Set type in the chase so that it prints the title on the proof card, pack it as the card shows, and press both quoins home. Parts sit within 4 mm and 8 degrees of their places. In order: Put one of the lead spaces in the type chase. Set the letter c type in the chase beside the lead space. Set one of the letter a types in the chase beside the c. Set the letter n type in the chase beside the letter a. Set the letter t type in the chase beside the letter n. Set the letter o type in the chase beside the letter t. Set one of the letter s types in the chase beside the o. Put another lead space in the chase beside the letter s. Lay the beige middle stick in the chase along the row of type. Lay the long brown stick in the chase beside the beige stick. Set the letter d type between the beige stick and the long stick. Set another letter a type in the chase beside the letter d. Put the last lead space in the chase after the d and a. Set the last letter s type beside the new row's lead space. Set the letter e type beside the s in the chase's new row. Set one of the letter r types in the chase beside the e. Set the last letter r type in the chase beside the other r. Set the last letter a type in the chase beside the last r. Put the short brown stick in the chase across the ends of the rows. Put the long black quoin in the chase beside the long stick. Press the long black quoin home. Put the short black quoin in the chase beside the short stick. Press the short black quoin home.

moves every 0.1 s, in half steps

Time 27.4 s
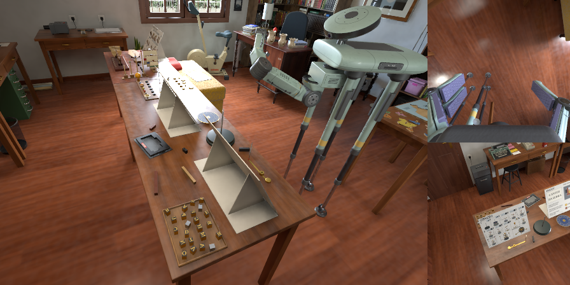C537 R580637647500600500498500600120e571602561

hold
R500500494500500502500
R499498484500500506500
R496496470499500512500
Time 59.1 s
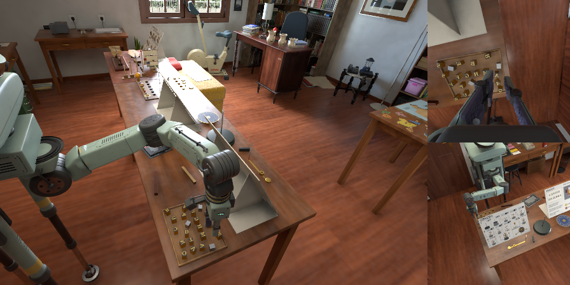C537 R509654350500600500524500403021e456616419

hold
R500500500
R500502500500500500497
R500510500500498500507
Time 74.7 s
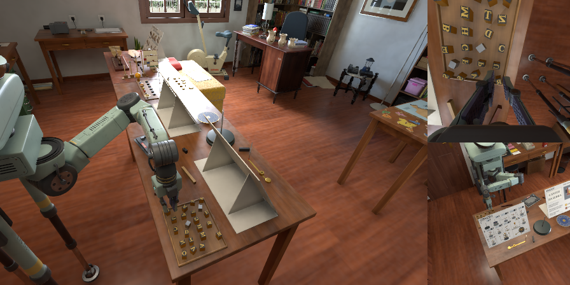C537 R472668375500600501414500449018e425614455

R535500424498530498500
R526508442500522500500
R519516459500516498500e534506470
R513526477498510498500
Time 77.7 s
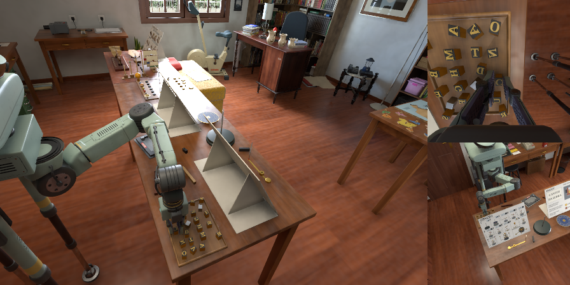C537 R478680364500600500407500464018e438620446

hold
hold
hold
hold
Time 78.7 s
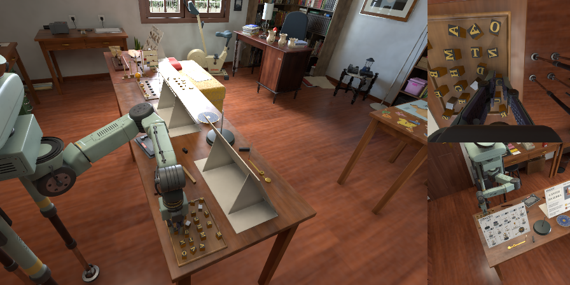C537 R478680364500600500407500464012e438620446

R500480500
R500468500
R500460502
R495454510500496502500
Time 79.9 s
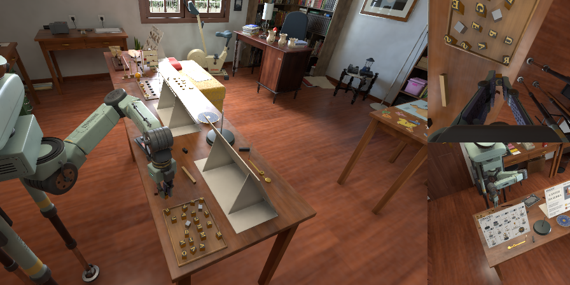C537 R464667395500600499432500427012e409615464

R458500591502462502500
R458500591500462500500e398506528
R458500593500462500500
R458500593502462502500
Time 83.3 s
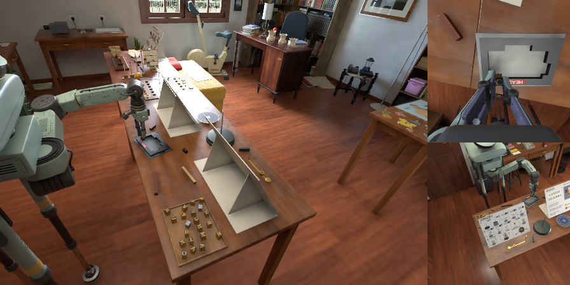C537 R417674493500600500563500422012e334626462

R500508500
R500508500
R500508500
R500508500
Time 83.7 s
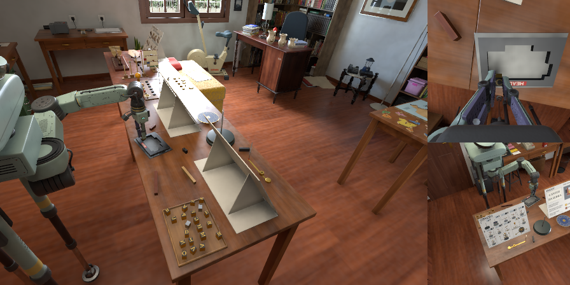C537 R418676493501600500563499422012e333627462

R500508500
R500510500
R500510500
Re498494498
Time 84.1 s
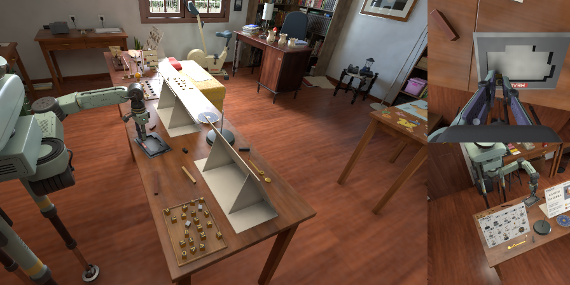C537 R418678493501600500563499422012e333629463

R498504500
hold
R498502500
hold
R498500500
hold
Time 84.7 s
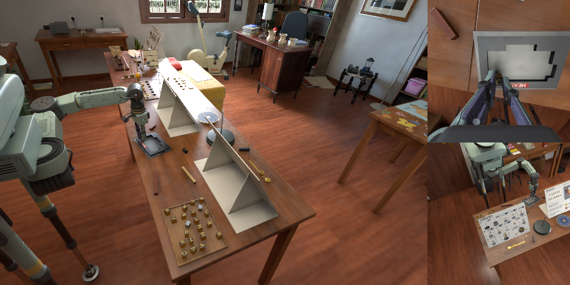C537 R417678493501600500563499422012e333628462

hold
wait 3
R498502500500500500515
R498502500500500500506
hold
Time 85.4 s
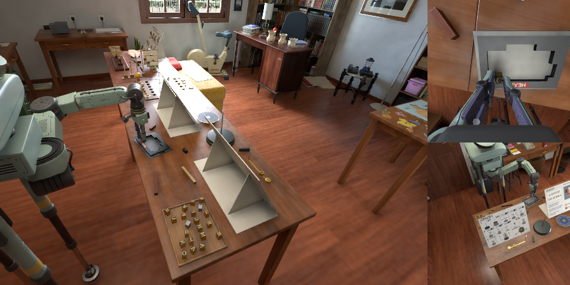C537 R417678493501600500563499422019e332628462

R500502502
hold
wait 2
R500494500
R500482500
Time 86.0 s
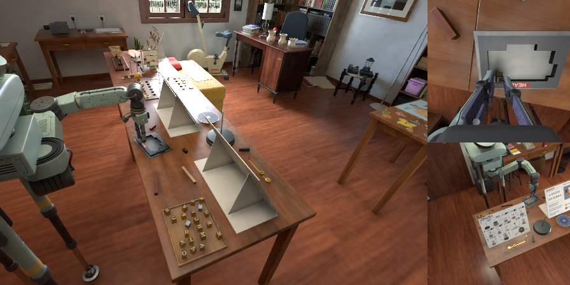C537 R417678493501600500563499422018e333628462

R502468498
R504460494500498502504
R513464477
R525474458500498500500
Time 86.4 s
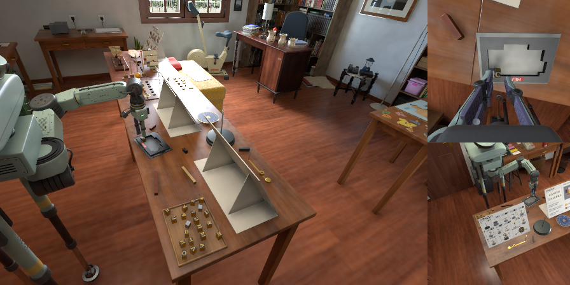C537 R418670491500600500564500423022e334624462

R540488435500496500497e518480505
R551498421500496500500
R557502410500496500500
R559500410500494500500e541482514
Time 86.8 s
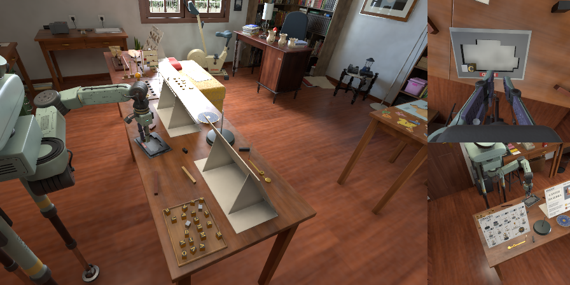C537 R428669476500600501566501425019e339621464

R560500406500494500500
R558502404498494500500e555478515
R560502404
R560500404498496500500
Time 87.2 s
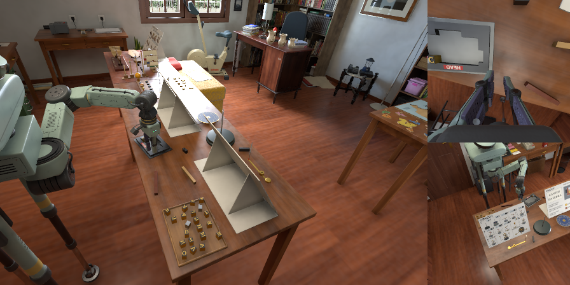C537 R440669456499600501569501427019e351616467

R562500406498494498500e579474511
R560500406500494498500
R558500408500494500500
R556500408498496500500e594498504
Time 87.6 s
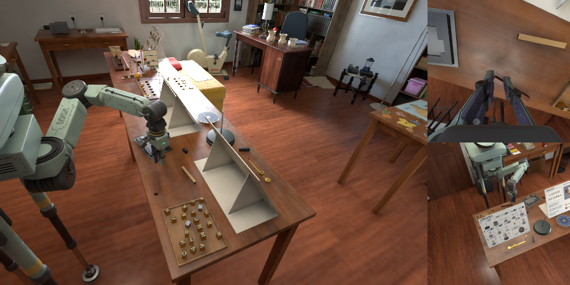C537 R453669436499600501572501430019e370610469

R556498408498496498500e598512504
R558498408498494498500
R558500408
R558502406500496500500e609502479
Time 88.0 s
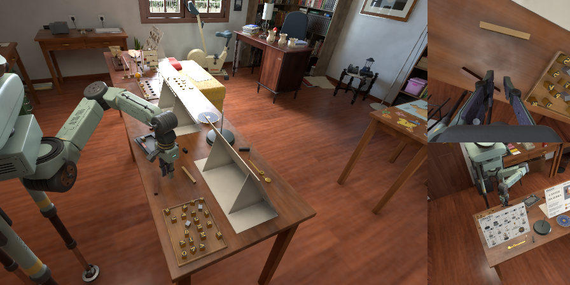C537 R465669416499600501574501433019e391610467

R558502408500494500500e609516475
R559502410500494498500
R553502417500496498500
R546500427500496498500
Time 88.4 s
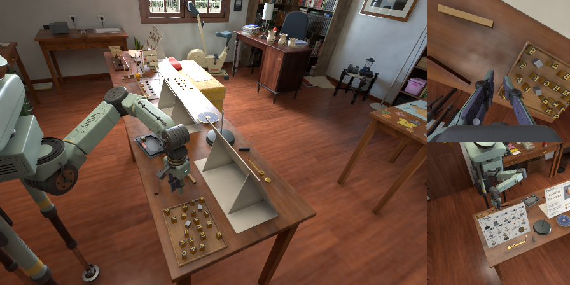C537 R477669397499600501577501436019e413612460

R538506440
R529514454498498498500e544498473
R516524473
R505530490
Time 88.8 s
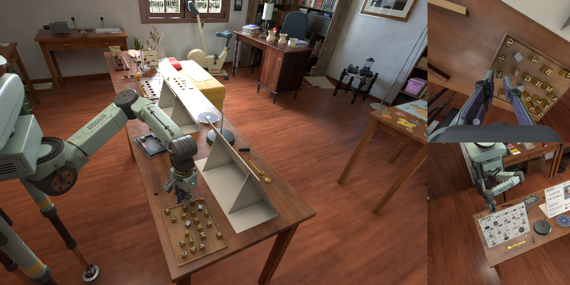C537 R483672387500600501578501437019e423611455

R500530500500500500500
R500522500
hold
R500502500
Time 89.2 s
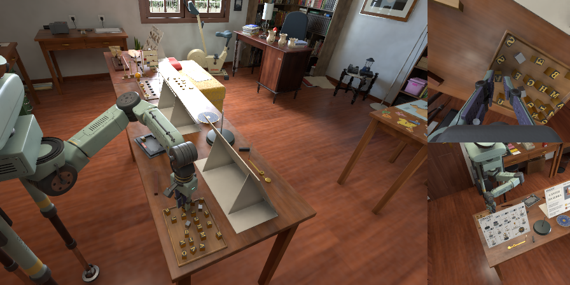C537 R483677387499600501578501437019e424614455

hold
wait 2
R500500502
R500502504
R500504504498500498500
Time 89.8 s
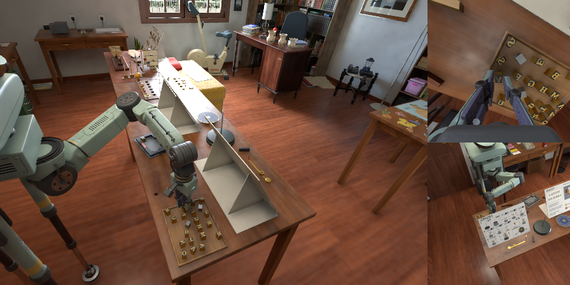C537 R483677387500600501578501437019e424614455

R500506502
R500506500
R500508500
R500508500
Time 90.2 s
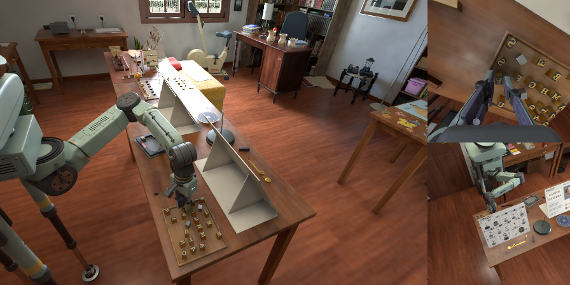C537 R483678388500600500578499437019e423615456

R500508500
R502506500
hold
R500502500
hold
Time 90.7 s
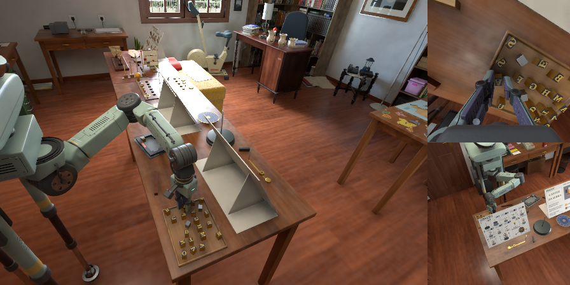C537 R483679388500600500578499437019e424616456

hold
hold
R500500500500500500492
hold
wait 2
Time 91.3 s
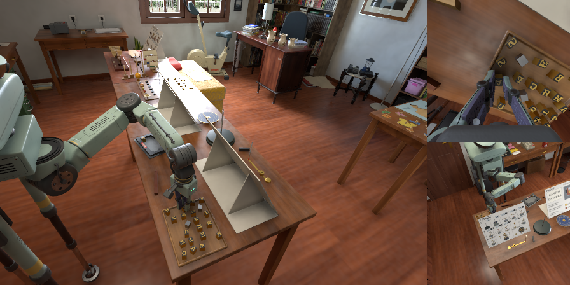C537 R483680388500600500578499437015e424616456

hold
R500500500500500500495
hold
hold
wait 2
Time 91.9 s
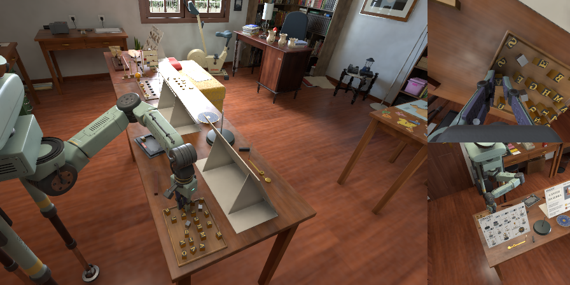C537 R483680388500600500578499437014e424616456

R500492500
R500482500
R500468502
R498458502e494476494
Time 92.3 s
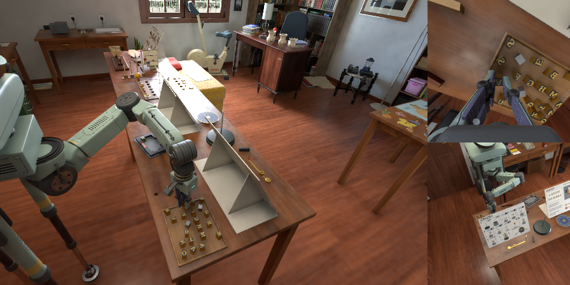C537 R483676388501600500578499437014e423614456

R495454510
R485458523500502502500
R469472550500504502500
R454488573500504500500e424502541
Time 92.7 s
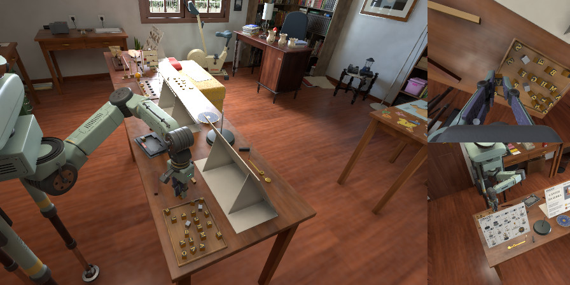C537 R480668393500600500577500436014e417611458

R445498588500504500500
R444500592500506502500
R443500590502506502500e406518534
R443500590502506502500
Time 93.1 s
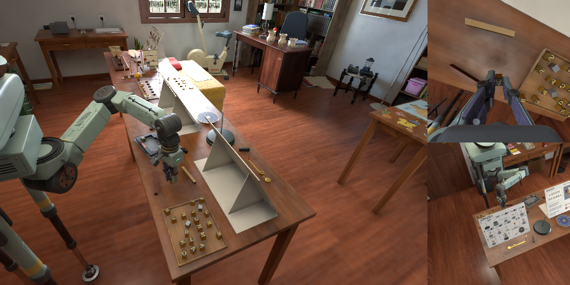C537 R468667412500600500574499433014e397614468

R443502590
R444502592500506500500e403522518
R442502594500506500500
R444498592500506502500
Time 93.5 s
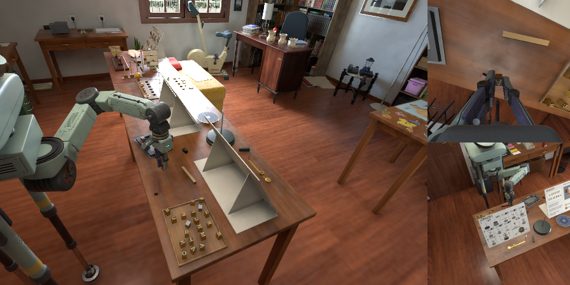C537 R455668433501600499571499430014e376620472

R444500594502504502500e414522499
R444500594502504502500e413512493
R444500592500506502500e413488483
R444500592500506500500e419486479
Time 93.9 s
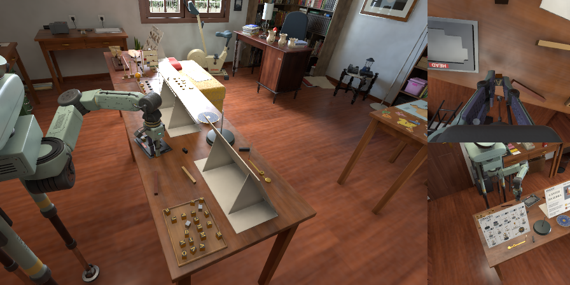C537 R443668453500600499568500427014e358622470

R442500592502504500500
R443500590502504500500
R445500590502506502500e447494479
R445500588e450474473
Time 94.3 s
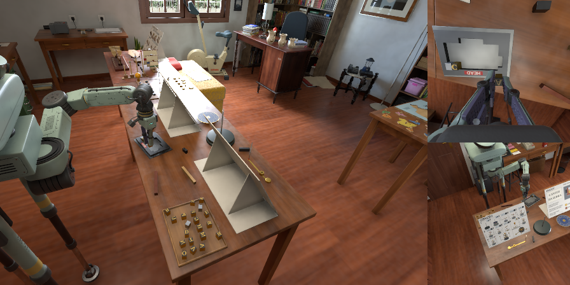C537 R431668472500600500566500425014e344623466

R449498581502504500500
R454498573500504500500e469502488
R462500560500504500500
R467504550
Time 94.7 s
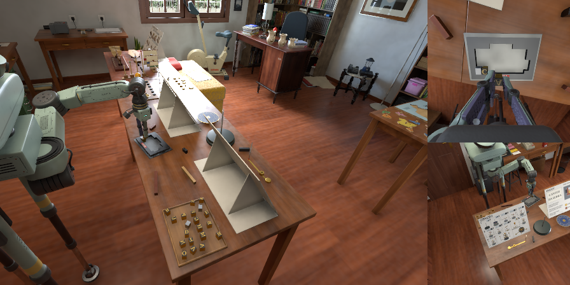C537 R422668487500600499564499423014e337622463

R480516531
R491524515
R498524504502502502500
R500516500
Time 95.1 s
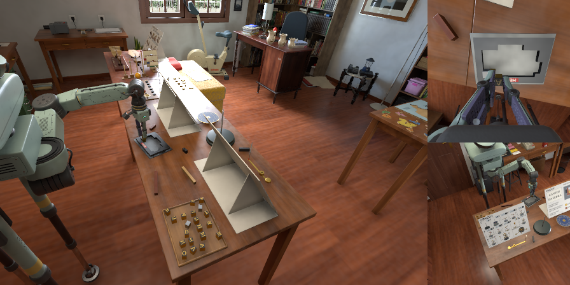C537 R420672490500600500563500422014e335625463

R502510500500500500500
hold
R500500500
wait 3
R502500500
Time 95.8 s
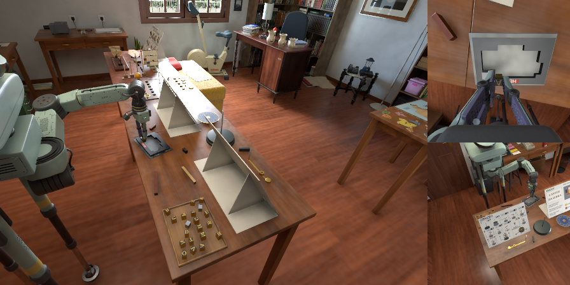C537 R420673490500600500563500423014e335626463

R504502500
R504506500e500496500
R502508500
R500508500
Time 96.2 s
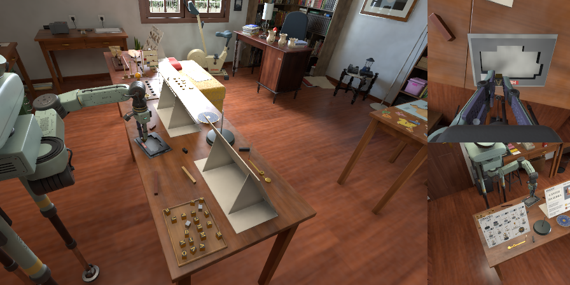C537 R421674490500600500563500423014e335625463

R500510500
R500510500
R500508500
R500508500
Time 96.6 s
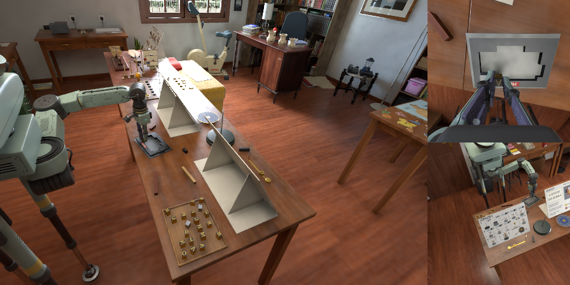C537 R421676490500600500563500423014e335627463

R500508500
R498504500
R496502502
R496500504
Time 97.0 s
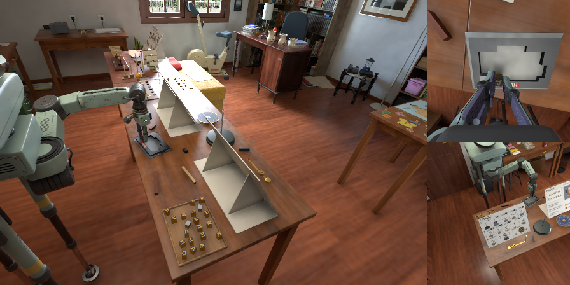C537 R420677490500600500563500423014e335627463

R496500504
R496500502
hold
R498500500
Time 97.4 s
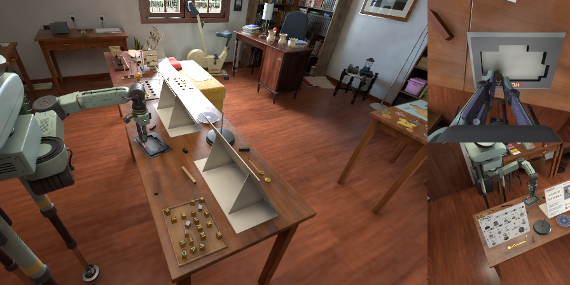C537 R419677491500600500563500423014e334627463

hold
hold
hold
R500500500
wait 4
R500502500500500500515
R500502500500500500505
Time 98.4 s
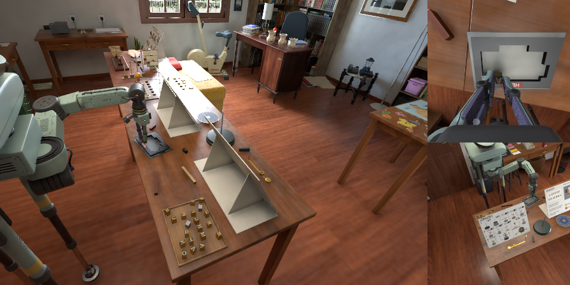C537 R419677491500600500563500423020e334628463

hold
R500504502
hold
hold
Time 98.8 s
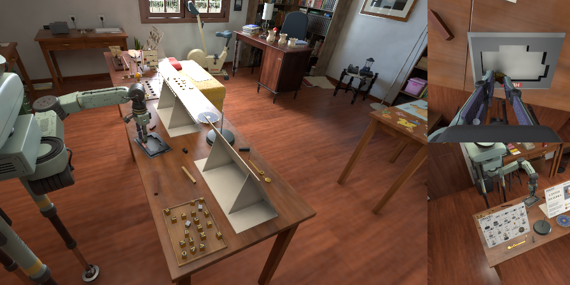C537 R419677491500600500563500423020e334628463

hold
hold
R500496500
R500484500
R500468500
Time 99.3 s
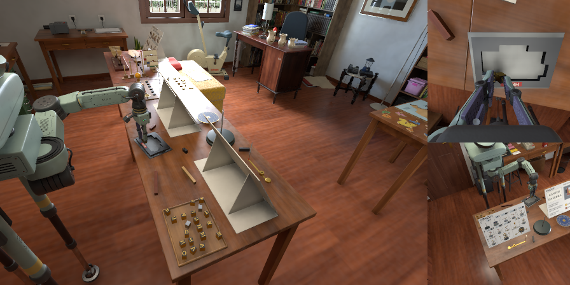C537 R419676491500600500563500423019e335627463

R502460496500504500500e504476496
R507466486500510500500
R512480473500518500500
R519490459500528500500
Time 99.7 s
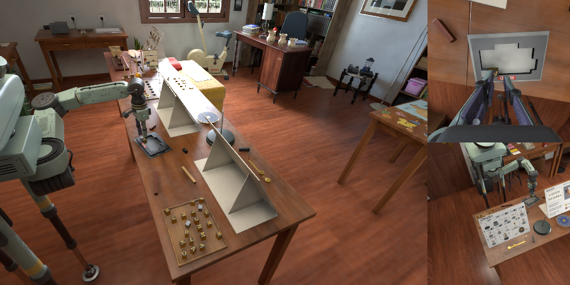C537 R420669489500600500560500420019e336624463

R523498452500534500500
R527502446500538500500e512502507
R528502442500540500500
R528500440498540500500
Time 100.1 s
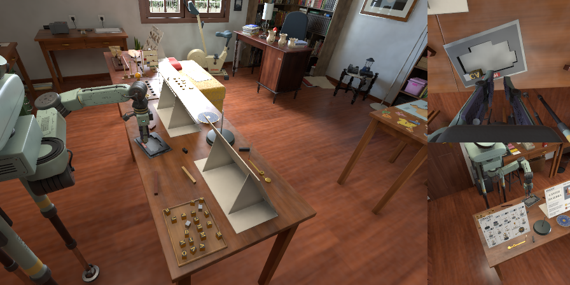C537 R426669477500600501534501406019e338624464

R526498440498538500500e519502509
R526498440498540500500
R526498442500540500500
R527500444500538498500
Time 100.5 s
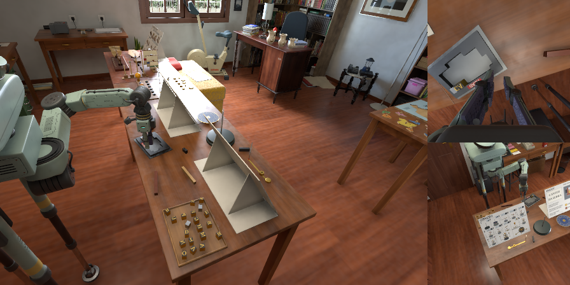C537 R432668464500600500505500400019e343625467

R527502444498538498500e529500512
R528502442498538500500
R528500440500540500500
R526502442500540500500
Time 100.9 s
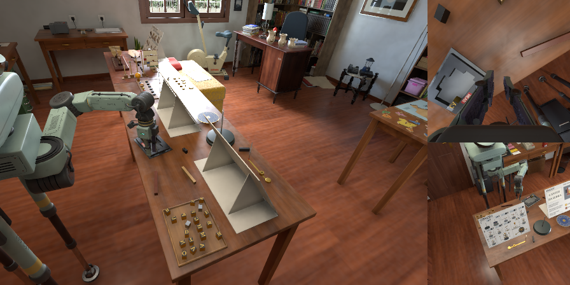C537 R437669452500600500477500403019e350625469

R526498442500540500500
R526498442500538500500e545498509
R528500442498538500500
R526500442498540500500
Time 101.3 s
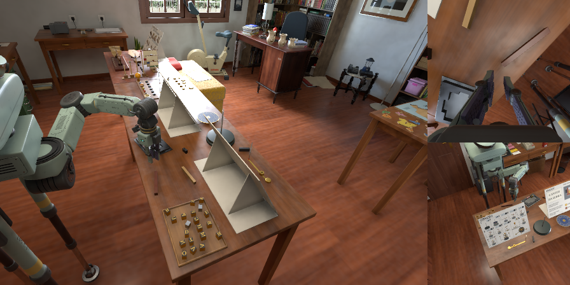C537 R443669440500600500451500413019e360625471

R526500442500540500500e553498507
R526500442500538500500
R528500442500538500500
R528500442498540498500e558498502
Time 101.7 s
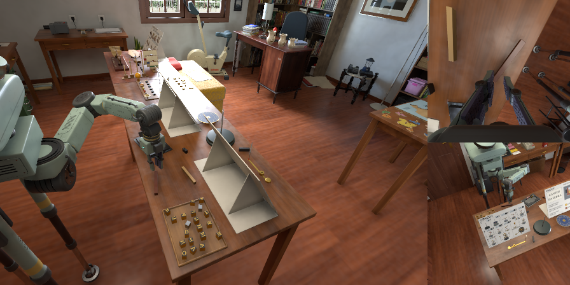C537 R449668428500600500428500431019e373625473

R526500442498540498500
R526500442500540500500
R526500442500538500500
R526500442500538500500
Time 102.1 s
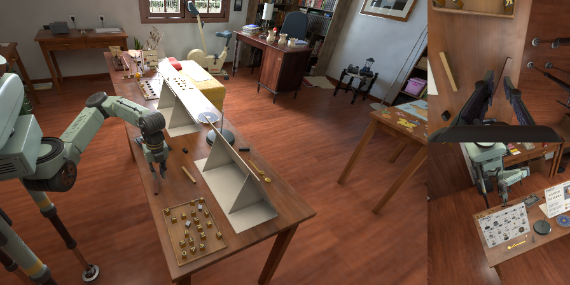C537 R454669417500600500413500452019e386624472

R526500442498540500500e563498488
R527500444498540500500
R527500444500538498500
R526500442500538498500
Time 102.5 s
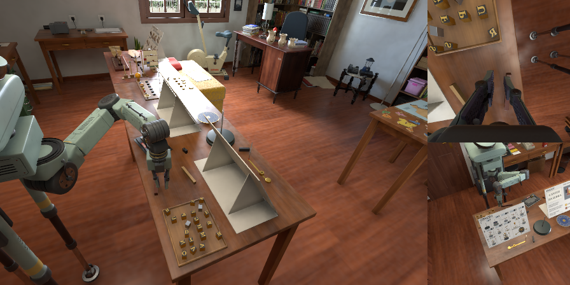C537 R460668404500600500402500482019e400624469

R526502440500540500500
R526502442500540500500e565498476
R525500444500538498500
R525500444500538498500
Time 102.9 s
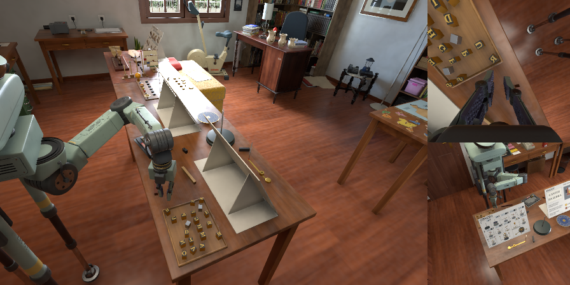C537 R466669391500600500401500511019e415624464

R526500442498540500500
R528500442498538500500e558500464
R528500442500538500500
R527498444500538498500
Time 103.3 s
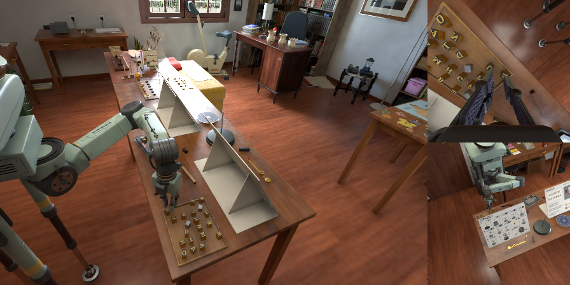C537 R471669379500600500408500538019e427624456

R528498442500540498500
R526500442500540500500
R526500442500540500500e549498455
R526500442500538500500
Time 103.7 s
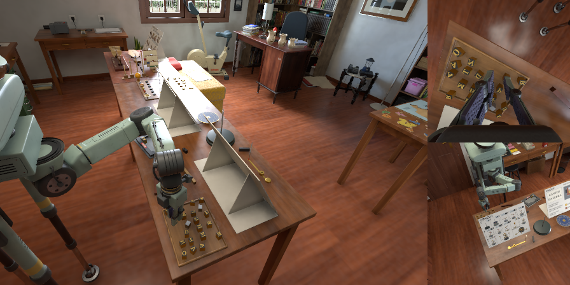C537 R477669367500600500423500563019e439625446

R527500444500538498500
R523502448498534498500
R521502455498532500500
R518506463500526500500e524500468
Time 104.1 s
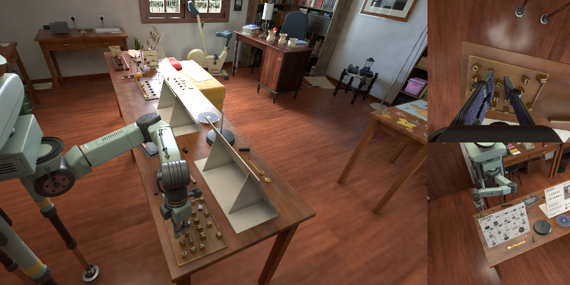C537 R482669356500600500441500581019e447626437

R514512471500518498500
R507522484500510498500
R504532494
R502530500
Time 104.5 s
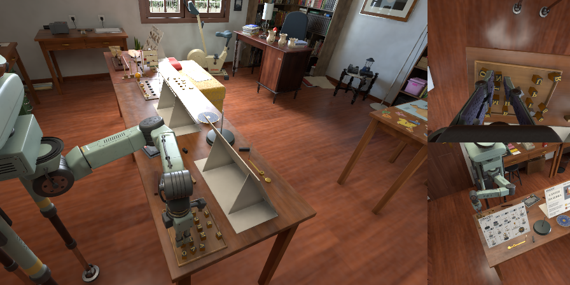C537 R484673352500600500449500586019e450628434

R500520500
hold
R500502502
hold
